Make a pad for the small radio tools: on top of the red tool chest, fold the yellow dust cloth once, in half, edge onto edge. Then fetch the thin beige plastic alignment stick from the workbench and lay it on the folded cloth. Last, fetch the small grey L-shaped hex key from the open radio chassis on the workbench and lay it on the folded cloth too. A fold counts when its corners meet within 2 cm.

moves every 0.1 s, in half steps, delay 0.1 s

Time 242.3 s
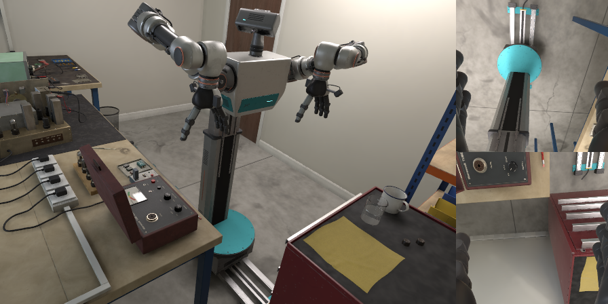C529 R498600465500600500577500564126t500425645i523574647m500574647r477574647e440534524 L597598522500600500423500436126t500576645i523426647m500426647r477426647e648548588

hold
Li500498499r500498499
Li500490495r500490495
Li500486493r500486493
Li500480489r500480489
Li500485491r500485491
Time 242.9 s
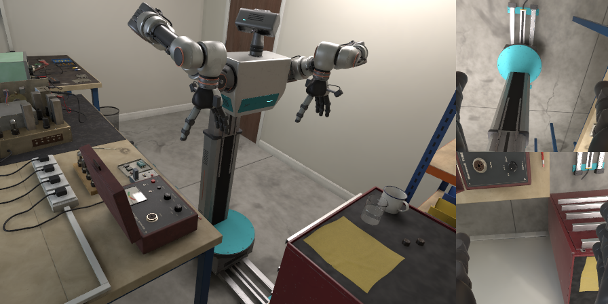C529 R498600465500600500577500564126t500425645i523574647m500574647r477574647e440534524 L597598522500600500423500436126t500576645i523412640m500426647r477412640e648548588

Li500487491r500487491
Li500491493r500491493
hold
hold
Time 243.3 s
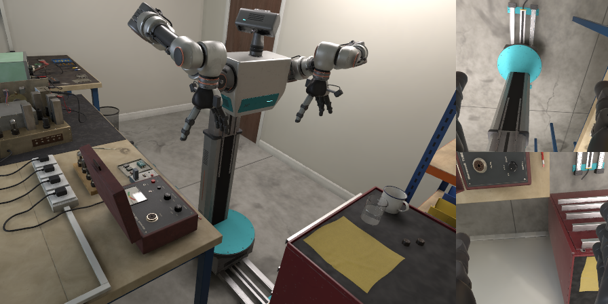C529 R498600465500600500577500564126t500425645i523574647m500574647r477574647e440534524 L597598522500600500423500436126t500576645i523399630m500426647r477399630e648548588

Ri500503499r500503499
Ri500511495r500511495
Ri500517491r500517491
Ri500519489r500519489
Ri500516489r500516489
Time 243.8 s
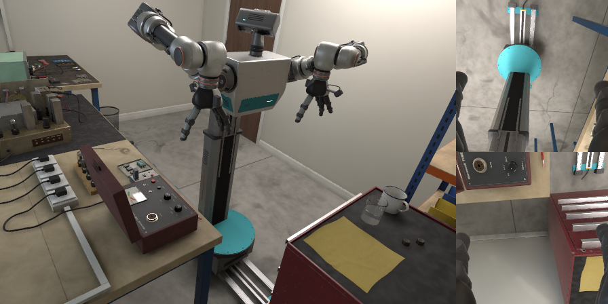C529 R498600465500600500577500564126t500425645i523586641m500574647r477586641e440534524 L597598522500600500423500436126t500576645i523398630m500426647r477398630e648548588

Ri500512491r500512491
Ri500508493r500508493
Ri500505496r500505496
hold
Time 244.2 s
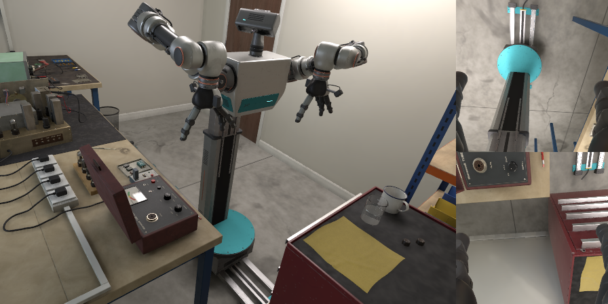C529 R498600465500600500577500564126t500424645i523602630m500574647r477602630e440534524 L597598522500600500423500436126t500576645i523398630m500426647r477398630e648548588

B503500498
B512500493
B524500487
B535500481
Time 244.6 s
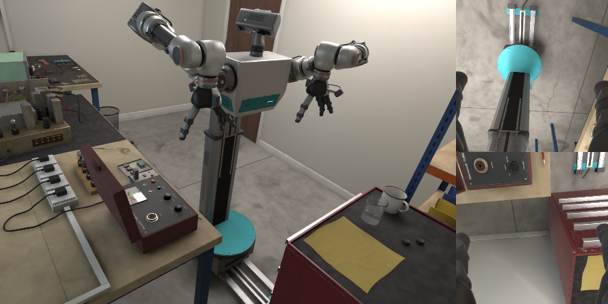C529 R497599464500600499578500563126t500424645i523603629m500574647r477603629e440534524 L597598520500600500422500437126t500576645i523398630m500426647r477398630e649548585

B545501475
B553502470
B559503467
B562505466
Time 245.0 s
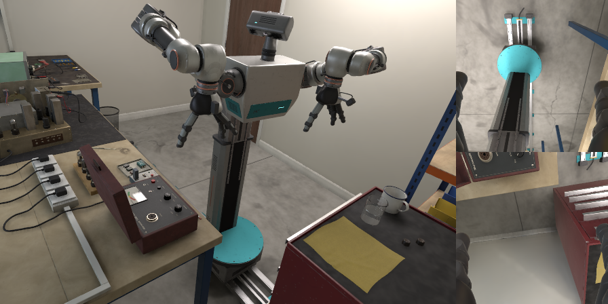C529 R498600450500600500583500556126t500424645i523603629m500574647r477603629e445534517 L603598498500600500417500444126t500576645i523398630m500426647r477398630e658548562

B563507465
B562509465
B559510466
B553510470
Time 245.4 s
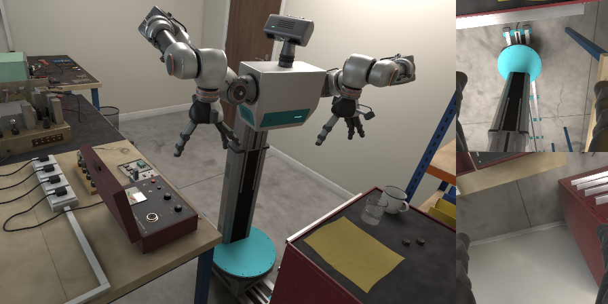C529 R499600436500600500588500547126t500424645i523603629m500574647r477603629e454534507 L608598472500600500412500453126t500576645i523398630m500426647r477398630e670548530

B545510474
B535509479
B525506485
B514503492
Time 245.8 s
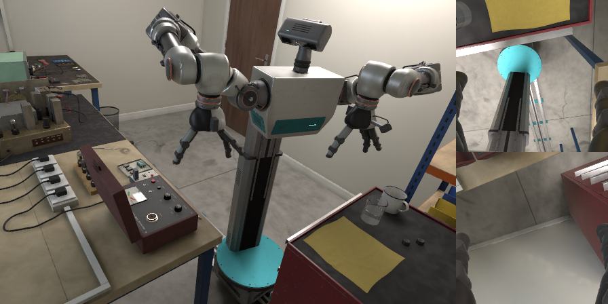C529 R501600426500600500592500540126t500424645i523603629m500574647r477603629e461534500 L612599453500600500408500460126t500576645i523398630m500426647r477398630e679548502

hold
hold
hold
hold
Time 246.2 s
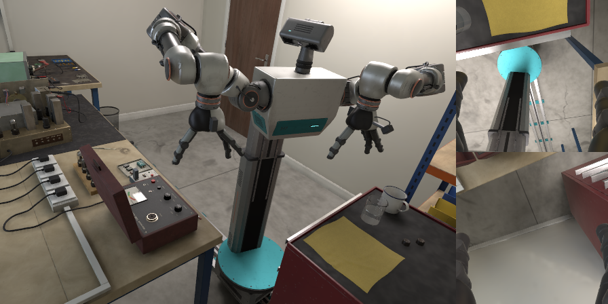C529 R500600426500600500592500539126t500424645i523603629m500574647r477603629e462534499 L612598453500600500408500461126t500576645i523398630m500426647r477398630e679548501

hold
hold
hold
hold
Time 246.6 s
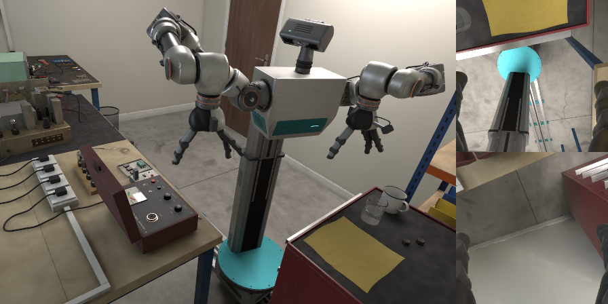C529 R500600425500600500592500539126t500424645i523603629m500574647r477603629e462534499 L612598453500600500408500460126t500576645i523398630m500426647r477398630e679548501

hold
Rt500504500m500496500 L504502501500494500500t500496500m500505500
Rt500510500m500490500 L511506496500486500500t500490500m500510500
Rt500512500m500489500 L518510494500478500500t500488500m500512500
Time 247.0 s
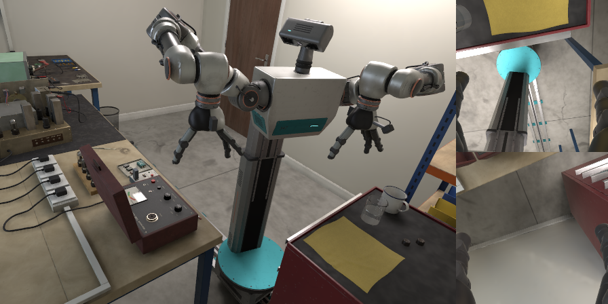C529 R500600426500600500592500539122t500429645i523603629m500569647r477603629e462534499 L613599453500600500410500456122t500571645i523398630m500432647r477398630e680548501

Rt500510499m500489499 L522512495500470500500t500490500m500511500
Rt500508499m500489499 L524512496500464500500t500492500m500511500
Rt500506500m500489500 L527512496500462500500t500494500m500511500
Rt500506500m500488500 L527514496500464500500t500494499m500511499
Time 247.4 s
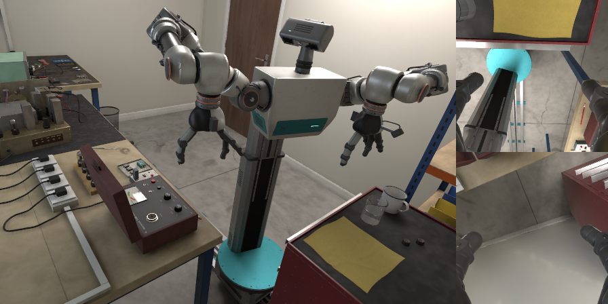C529 R500600426500600500592500539099t500439645i523603629m500556646r477603629e462534499 L618601452500600500422500437099t500561646i523398630m500444647r477398630e683548502

Rt500507500m500487500 L526514493500464500500t500494499m500511500
Rt500508500m500488500 L526514493500464500500t500493499m500512500
Rt500508500m500488500 L525516494500464500500t500492500m500512500
Rt500509500m500495500 L525516494500464500500t500491500m500511500
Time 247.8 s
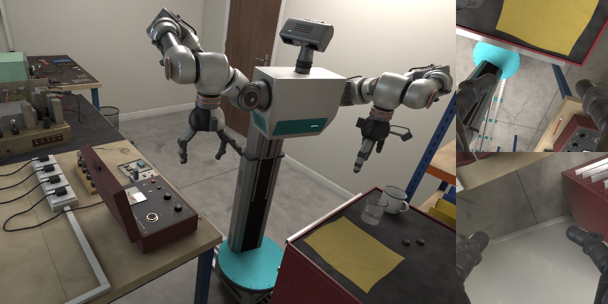C529 R500600426500600500592500539075t500447645i523603629m500540647r477603629e462534499 L624605450500600500446500416075t500553645i523398630m500460647r477398630e688549504

Rt500509500m500495500 L524516496500462500500t500490500m500505500
Rt500510500m500496500 L522518495500462500500t500490500m500504500
Rt500509500 L522520495500464500500t500491500
Rt500509500 L528526494500464500500t500491500
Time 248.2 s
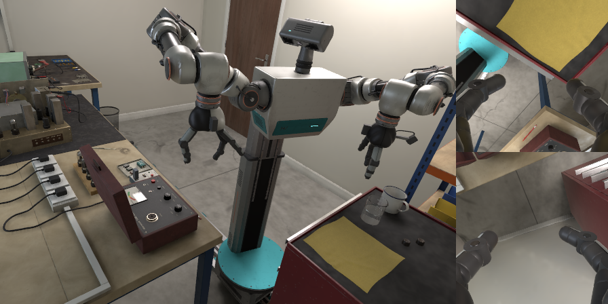C529 R500600426500600500592500539061t500456645i523603629m500535647r477603629e462534499 L629608449500600500469500405060t500544645i523398630m500466647r477398630e690550505

Rt500503499i500499501m500494499r500499501 L531532494498464499500t500497500i500499499m500506499r500499499e515502507
Rt500512498i500495504m500478495r500495504 L531536494498464499500t500488498i500502501m500521495r500502501
Rt500504500i500499500m500501500r500499500 L528536494498464499500t500496500i500499499m500499500r500499499
Ri500501499m500506501r500501499 L528540494498464499500i500497497r500497497
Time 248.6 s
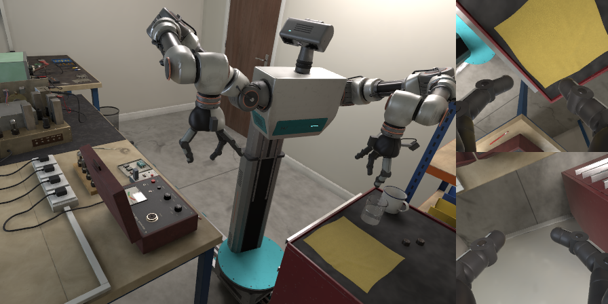C529 R500600426500600500592500539038t500466644i523600631m500522644r477600631e462534499 L636617447501600499500499400038t500534644i523401633m500478644r477401633e695552506

Rm500511502 L526542493498464499500i500497498r500497498
L526540493499464502500i500496496r500496496
L527540496499462502500i500497497r500497497
L527542496498462499500i500498498r500498498
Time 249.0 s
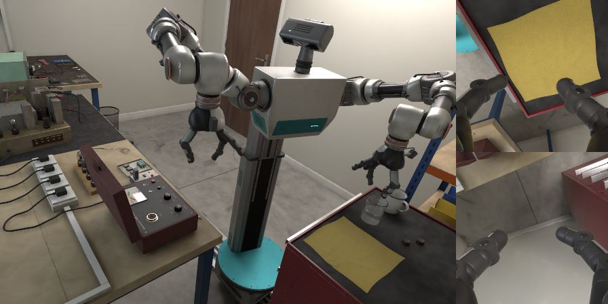C529 R500600426500600500592500539049t500465645i523602629m500532646r477602629e462534499 L641625446501600498525498403050t500535645i523399630m500467646r477399630e697554506

L526542493498464499500
L525540494498466499500
L524536496498468499500
L518528497497474500500
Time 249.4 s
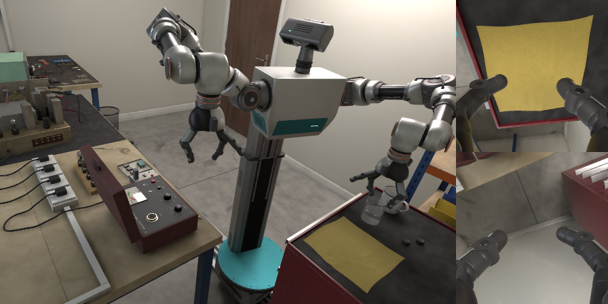C529 R500600426500600500592500539050t500465645i523602629m500533646r477602629e462534499 L647635445502600498553497415050t500535645i523397629m500467646r477397629e700558507

L512518497499482502500
L506508499500492500500
L501502498
hold
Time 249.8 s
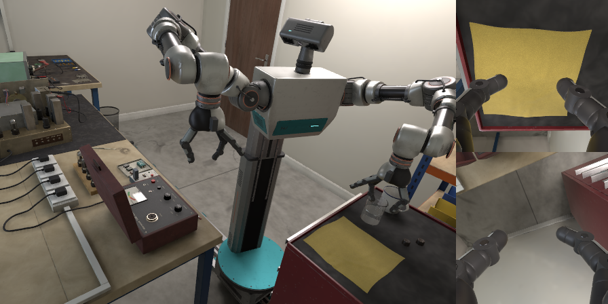C529 R500600426500600500592500539050t500465645i523602629m500533646r477602629e462534499 L649637444502600497560497420050t500535645i523397629m500467646r477397629e701559507

hold
hold
R500502500
R497506497498498496500
R495512493496496492500
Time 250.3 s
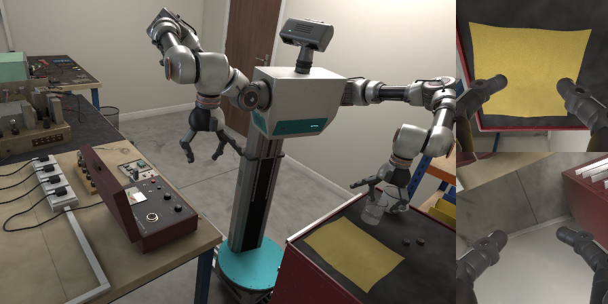C529 R500600426500600500592500539050t500465645i523602629m500533646r477602629e462534499 L649637444502600497560497420050t500535645i523397629m500467646r477397629e701559507

R493518489496496489500
R493528487494494485500e467550499
R497534482492492481500e460566499
R503540480490488477500e460574496
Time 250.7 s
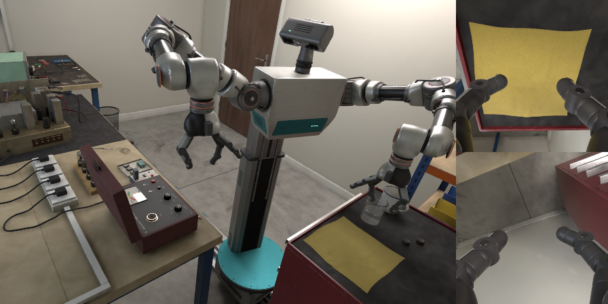C529 R499604424509600497590494543050t500465645i523602629m500533646r477602629e456541500 L649637444502600497560497420050t500535645i523397629m500467646r477397629e701559507

R513548474489486476500e462584490
R525552469487484474500e467596484
R543556465486480473500e474606474
R563556460483478471500e485614465 L500500500
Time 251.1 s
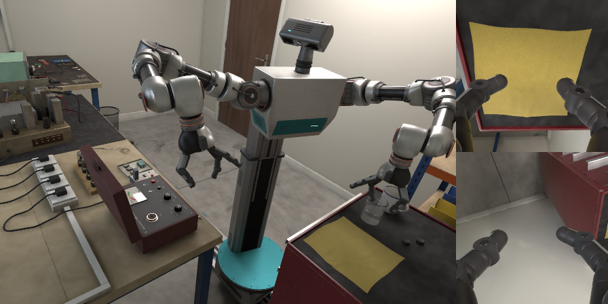C529 R504616417530595490581480555050t500465645i523602629m500533646r477602629e447566496 L649637444502600497560496420050t500535645i523397629m500467646r477397629e701559507

R583552457481474469500e499616453
R602548459480470471500e514610442
R617550463480466477500e531608433
R627556473485460483500e550600422
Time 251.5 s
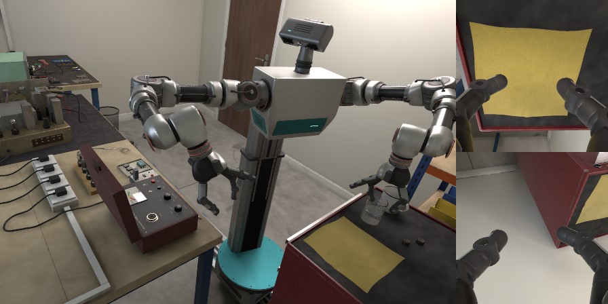C529 R524627408553584486562473574050t500465645i523602629m500533646r477602629e450592483 L649637444502600497560496420050t500535645i523397629m500467646r477397629e701559507

R634562487491454492500e566578415
R636558499493448502500e580556410
R637550508492446507500e592536407
R639536512488444511500e603520411
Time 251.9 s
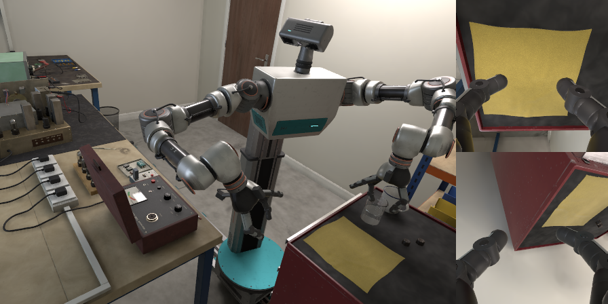C529 R554640405558581502529477593050t500465645i523602629m500533646r477602629e467605463 L649637444502600498560497420050t500535645i523397629m500467646r477397629e701559507

R634522515485442516500e609500416
R623512519481444521500e611476422
R609502518478448524500e611462432
R594494514477450525500e605452446
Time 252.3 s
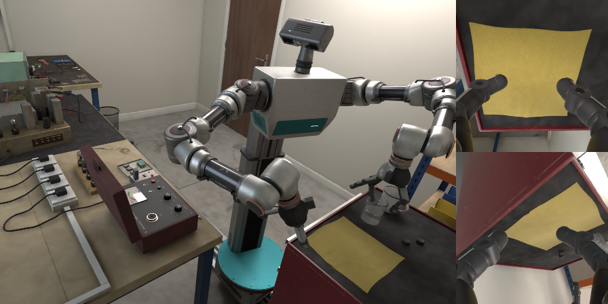C529 R579645408546588514493488599050t500465645i523602629m500533646r477602629e486604449 L649637444502600498560497420050t500535645i523397629m500467646r477397629e701559507

R579488510477454525500e602444456
R565484506477460525500e593438467
R550482502477466525500e580442477
R537480499478472524500e567446487
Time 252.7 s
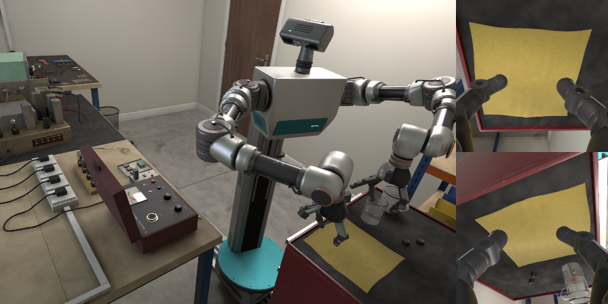C529 R598642410520598510456500590050t500465645i523602629m500533646r477602629e512589437 L649637444502600498560497420050t500535645i523397629m500467646r477397629e701559507

R528480497482478519500e557448492
R521482496486482517500e547462496
R514486496490488512500e531472499
R508492496494494508500
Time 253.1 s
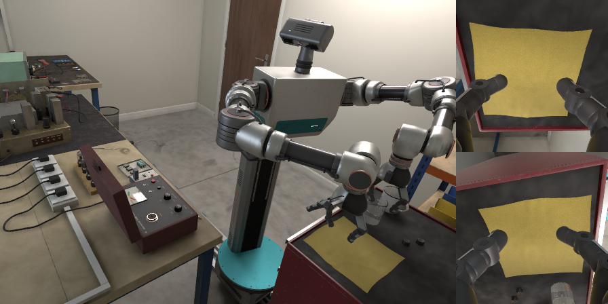C529 R603639410506600500443503582050t500465645i523602629m500533646r477602629e521582436 L649637444502600497560497420050t500535645i523397629m500467646r477397629e701559507

R503496500
hold
hold
R502518504500498500500 L502518501
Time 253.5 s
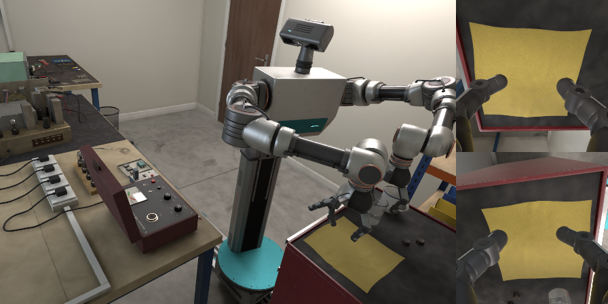C529 R604637409502600498440503580050t500465645i523602629m500533646r477602629e524579436 L649637444502600497560497420050t500535645i523397629m500467646r477397629e701559507

R508538509 L503538503e499512494
R514562514 L503562503500498500500
R517580517 L505582504
R517586517498498499500 L505590504
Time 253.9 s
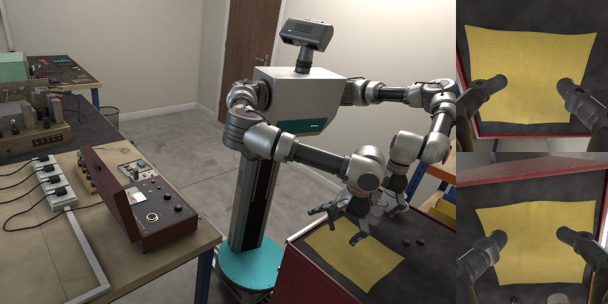C529 R606648412502600498440503580050t500465645i523602629m500533646r477602629e526585436 L649648445502600497561496420050t500535645i523397629m500467646r477397629e701565505

R516586515 L505586504500498500500
R508578512 L503576503
R502566507 L503564503
R500548503 L499548502
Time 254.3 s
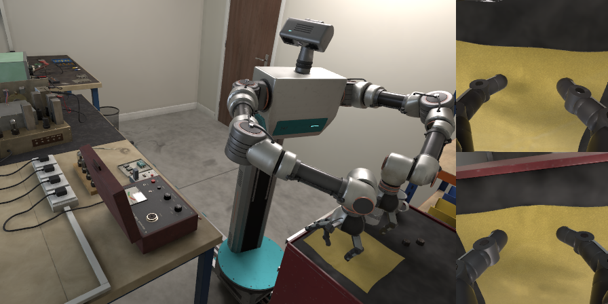C529 R609666414502600497439504579050t500465645i523602629m500533646r477602629e529594436 L651666445503600498561497421050t500535645i523397629m500467646r477397629e700575502

R500536500 L499534502
R500526500 L500524500
R500518500 L500520500
R500510500
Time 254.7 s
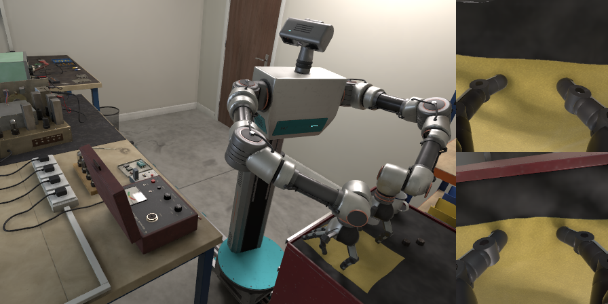C529 R609673414502600497439504579050t500465645i523602629m500533646r477602629e529597436 L650673446503600498561497421050t500535645i523397629m500467646r477397629e700578501

hold
L501504498m500499501
Rm500501501
Rt500503500m500499501 Lt500497500m500501501
R499508502t500503499i500499501m500496500r500499501 L500506500t500497499i500501501m500504500r500501501
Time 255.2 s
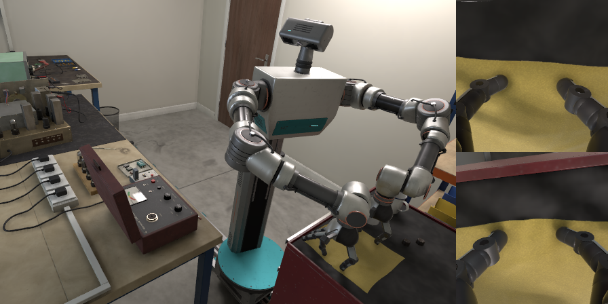C529 R609674415502600497439504579049t500465645i523602629m500532646r477602629e529597436 L650674446502600498561497421049t500535645i523397629m500468646r477397629e700579501

R497510503500500500500t500502500i500501500m500499501r500501500 L499508502t500498500i500500501m500501501r500500501
R497510503t500502500m500499501 L497508503t500498500m500501501
R497508503t500505499i500497502m500495500r500497502 L499508502t500495500i500502502m500505500r500502502
R497508503t500505500i500499500m500498501r500499500 L499508502i500501500m500502501r500501500
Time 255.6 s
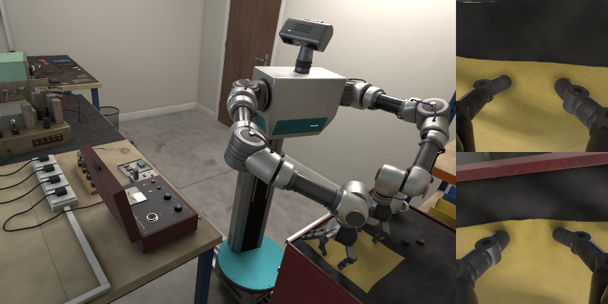C529 R608674416502600497439503579041t500469645i523601630m500527645r477601630e529597436 L649674447502600498561497421041t500531645i523398630m500472645r477398630e700579501

R497508503t500502500i500501499m500498501r500501499 L499508502t500498500m500501501r500499499
R496508502t500506499i500502499m500493499r500502499 L499506502t500495499i500500499m500507500r500500499
R496508502t500509498i500498501m500488498r500498501 L497506503t500491498i500502502m500512498r500503502
R496506502t500510498i500494504m500488498r500494504 L497506503t500490497i500504503m500513497r500506504
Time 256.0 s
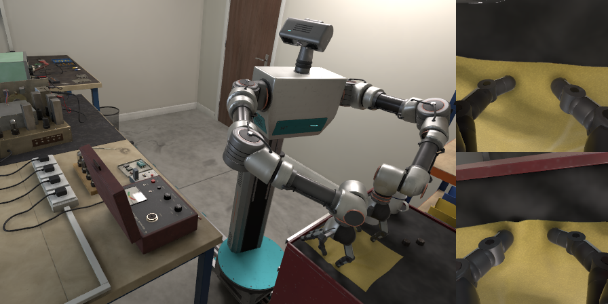C529 R608674417502600497439504579027t500474644i523599633m500519644r477599633e528597436 L649674448502600498561497421029t500526644i523403634m500480644r477403634e700578501

R496506502t500509498i500494505m500491498r500494505 L499506502t500491498i500505504m500510498r500505504
R495504503t500508499i500493505m500493499r500493505 L497504503t500492499i500505504m500508499r500503502
R495504506t500507499i500493504m500494499r500493504 L498502506i500506504r500501501
R496502505i500494504m500495499r500494504 L497502507t500494499i500504502m500505499r500501501
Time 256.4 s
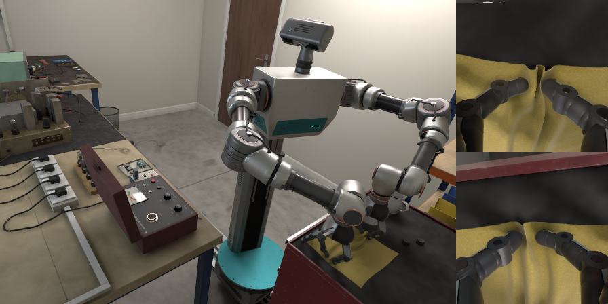C529 R607674417503600497439504579010t500483642i523591638m500510642r477591638e527597436 L648675448503600497561496421010t500518642i523408638m500490643r477410640e700578501

R496502505t500505499i500493504m500495499r500493504 L496502505t500495500i500503502m500505499
R496502505t500504500i500493504r500493504 L496502505t500495500i500504502m500505499
R496502505t500504500i500495503m500497500r500495503 L496502505t500496500i500505503
R495502503t500504500i500496502m500497500r500495503 L496502505t500496499i500504502m500504499
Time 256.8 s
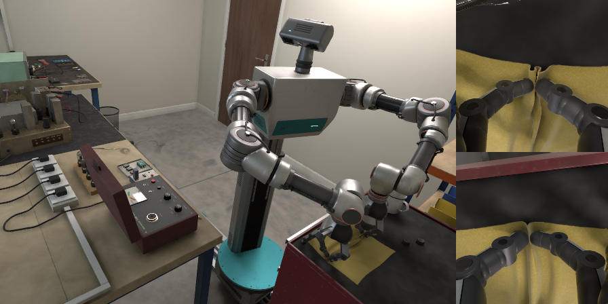C529 R606674419502600497439504579000t500488642i523583643m500506642r477584642e526597436 L647674450503600497561496421001t500513642i523414642m500494642r477412641e700578501

Rm500496499 Lt500495500i500504502m500505499
R497504500t500505499m500495498r500497501 Lt500495499
Ri500498501r500498501 L500504500i500504502m500506498
Ri500498501r500498501 Lt500494499m500507498
Rt500505499m500494498r500497501 Li500504502
Ri500498501 Lt500494498
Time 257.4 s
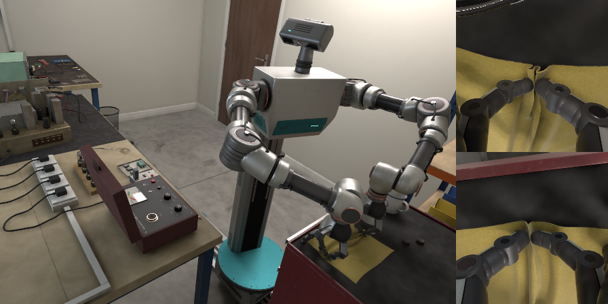C529 R606674419502600498439503579000t500489643i523580644m500506643r477582643e525597436 L647674450503600497561496421000t500512643i523418643m500494644r477412641e700578501

Lt500493498m500508497
Rt500505498m500493497r500496502
Rt500506498
hold
Lm500509496
hold
R501504498m500492497 L500504500
R501492498 L500492500e499486502
R501476498 L500476497t500493497
R500458500 L500458497i500502500
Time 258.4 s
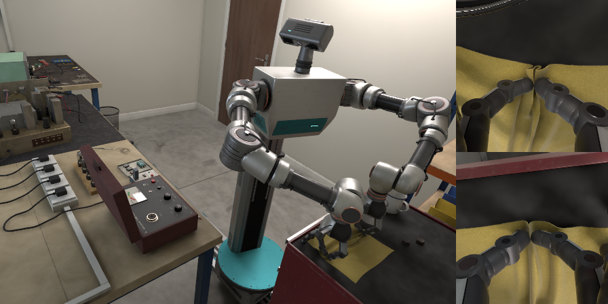C529 R606673419502600498439503579000t500489643i523579645m500506644r477579645e525596436 L647673450503600498561497421000t500511644i523420645m500494644r477412641e699575501

R502444501 L499446502t500493497
R500432503e497460497 L499432502i500501500
R502422501t500506498 L500422500
R500418500 L498418499
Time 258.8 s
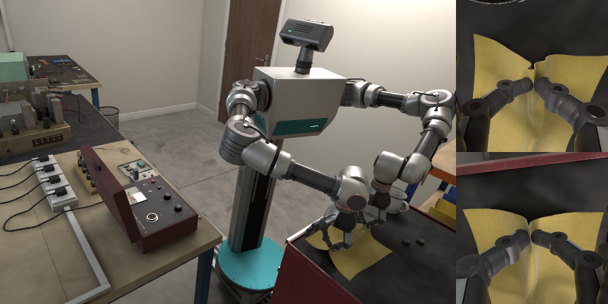C529 R606662419502600497439504579000t500489643i523579645m500506644r477578645e524590436 L647662450503600497561496421000t500511644i523422645m500494644r477412641e701570503

R499422502 L499422502
R497448503m500491497 L496448505
R497480503 L497480503
R507512488t500507497 L507510488
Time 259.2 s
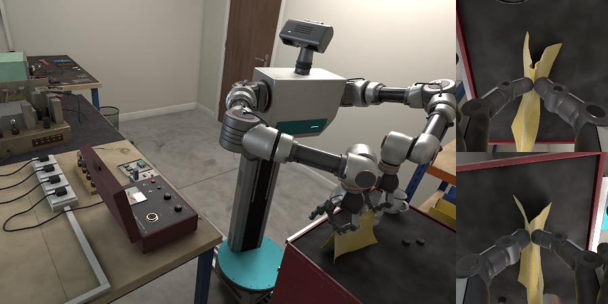C529 R606646420502600497439504579000t500489644i523579645m500506644r477578645e523583436 L646646451503600497561496421000t500511644i523422645m500494644r477412641e702561507

R521534471m500491496 L521534471
R529548464 L529550464e498530486
R529554464 L529556464
R526556467 L528556466
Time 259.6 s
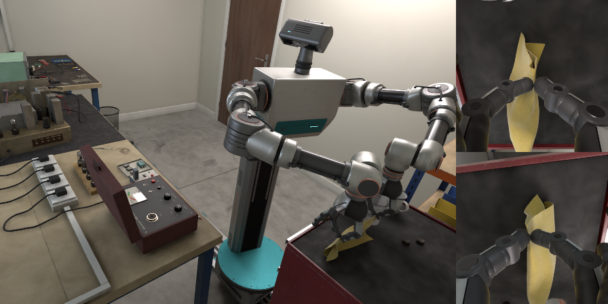C529 R609652415502600498439503579000t500489644i523579645m500506644r477578645e528586436 L650652446502600498561497421000t500511644i523422645m500494644r477412641e701566505

R524558470 L525554469
R525550469 L525550469
R525544469 L524546470
R524540470 L523538472
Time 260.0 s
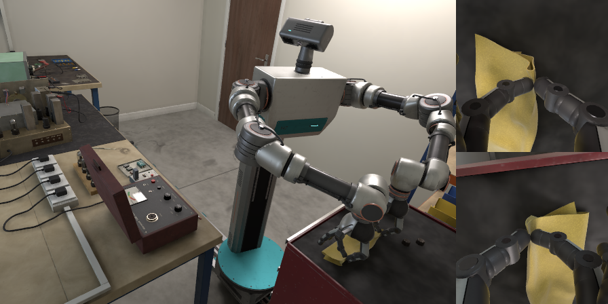C529 R616665407502600498439503579000t500489644i523579645m500506644r477578645e538594436 L656665437502600498561497421000t500511644i523422645m500494644r477412641e700577501

R521534473 L523532472
R518524478 L519522477
R514512483 L514514483
R508506491 L508506491
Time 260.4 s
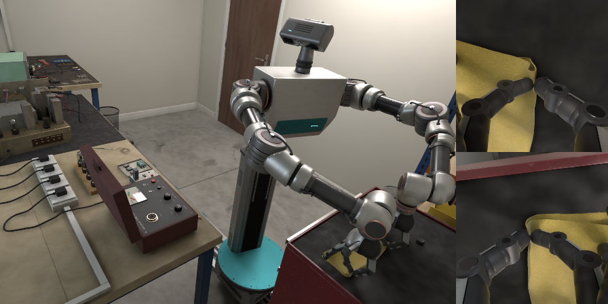C529 R620671402502600498439503579000t500489644i523579645m500506644r477578645e544597437 L660671432502600498561497421000t500511644i523422645m500494644r477412641e698582500

R503502497
hold
hold
hold
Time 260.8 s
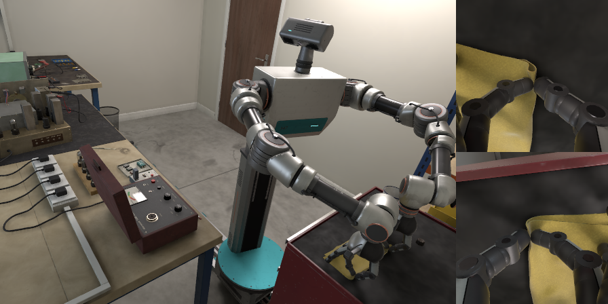C529 R621672400502600497439503579000t500489644i523579645m500506644r477578645e546598437 L661672431503600498561497421000t500511644i523422645m500494644r477412641e698583500

hold
R501500498 L501500498
R503500497t500503498i500505497m500496498r500505497 L503500497t500497498i500495498m500504498r500496497
R504500495t500494500i500513492m500507501r500514492 L502500494t500506500i500487493m500493501r500492494
R504500495t500496501i500522485m500507502r500518489 L504500495t500504501i500482489m500493502r500487490
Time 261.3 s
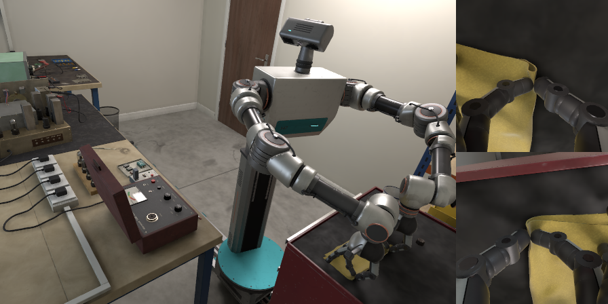C529 R621672400502600497439504579000t500489644i523580645m500506644r477579645e546598437 L662672431503600498561497421000t500511644i523421644m500494644r477411640e698583500

R504500495t500490501m500514502r500514491 L504500495t500510502i500484489m500486503
R504500495t500495501i500512491m500507502r500511492 L504500495t500505501i500489492m500493502
R504500495t500492501m500509501r500508494 L504500495t500509501i500493495m500491501r500496496
R504498495t500497500m500503500r500506495 L503498497t500503500i500496497m500498500r500497498
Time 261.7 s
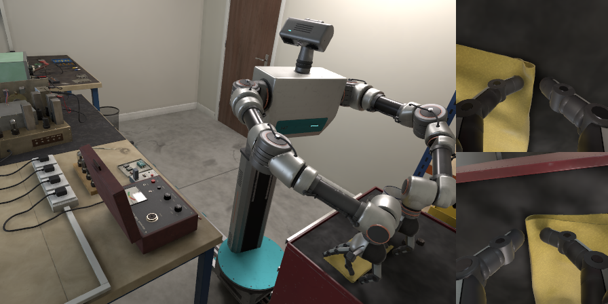C529 R622672399502600497439503579018t500481645i523601630m500517647r477598633e548598437 L662672429502600498561497421018t500519645i523402632m500483647r477399631e697584499

R503486497t500492500m500507500 L501486498t500507500i500497498m500493500
R500472500t500497500m500502500 L500472500t500502500m500498500
R496462505t500493500m500506500 L499462504t500507500i500499499m500493500
R492454507t500489500m500510500 L498454509t500511500m500489500
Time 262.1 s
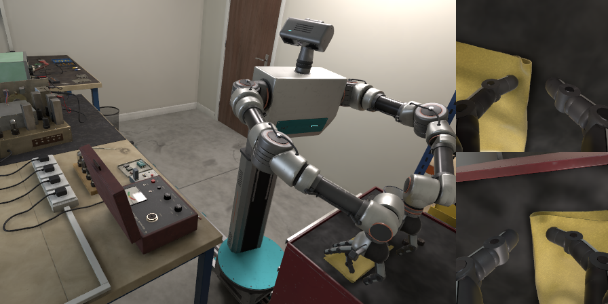C529 R622668398502600497439504579029t500476645i523603629m500523647r477602629e547595437 L663668429503600498561497421029t500524645i523397629m500477647r477398629e698580500

R482442513t500485500m500515500 L494442521t500516500m500485500
R471434517t500482500m500518500 L488434531t500518500i500497498m500483500
R465430521t500481500m500519500 L484430539t500519500m500482500
R467432522t500480500m500519500 L487434538t500520500i500498498m500481500e514446524
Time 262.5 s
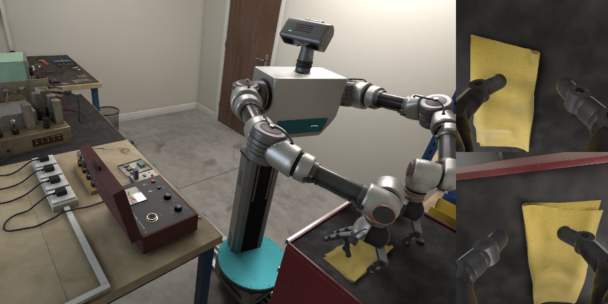C529 R618656401502600497439504579056t500463645i523603629m500537647r477602629e541590436 L661656433503600497561496421057t500538645i523399631m500463647r477398629e701573503

R475448518t500480500m500519500 L490448528t500520500m500481500
R484466510t500483500m500515500 L493466518t500517499m500485499
R493484502 L498484509
hold
